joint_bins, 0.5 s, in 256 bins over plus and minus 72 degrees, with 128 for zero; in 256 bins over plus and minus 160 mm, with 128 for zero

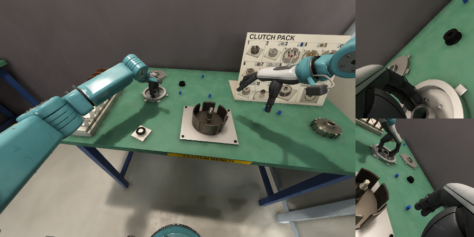R joints 81 57 -51 108 80 -69 7, 559 -220 146, 10 9 -99, 77 62 13, 96, tips 15 -12 123, 21 106 124, 4 106 125. L joints 82 24 -64 64 41 -63 38, 731 187 25, 9 0 -100, -100 1 -9, 42, tips 15 -18 124, 24 -75 125, 6 -75 125. Torso joints 221. Base. Camera 184 8 423, 67 7 -74, 10 -100 0

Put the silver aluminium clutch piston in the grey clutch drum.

128 128 128 128 128 128 128 255 128 128 128 128 128 128 128 128 128 128 128 128 127 128 128 128 87 128 124 128 128 131 128 127 132 128 128 128 128 128
